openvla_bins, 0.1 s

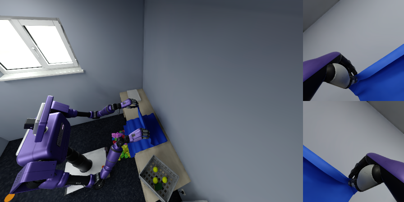R -64 419 1306, 68 27 69, 64 -68 -37, 3, tips 27 71 218, 38 99 221, 7 100 219, -22 92 213, -48 95 191. L -244 89 1619, 68 28 68, -64 69 35, 1, tips 27 -84 215, 37 -112 219, 7 -108 220, -22 -106 213, -48 -109 191. Camera 2450, 8 -71 -70

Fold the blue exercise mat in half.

113 138 130 127 127 129 0 128 128 128 128 128 128 128 128 128 128 128 128 128 128 128 113 138 130 128 128 129 0 128 128 128 128 128 128 128 128 128 128 128 128 128 128 128
